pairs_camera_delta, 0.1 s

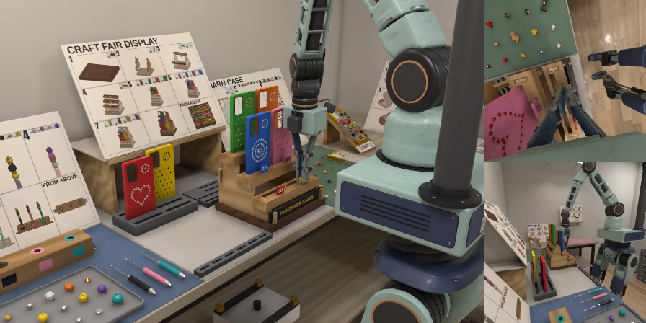R 157 34 1299, 1 93 36, 73 23 -64, 3. Base. Camera 575, 0 -94 -34

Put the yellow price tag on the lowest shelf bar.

position x=+0 y=+2 z=+1 rotation rx=+0.1 ry=+0.0 rz=+0.1 grip=-3 | base forward=+0 left=+0 turn_left=+0.0
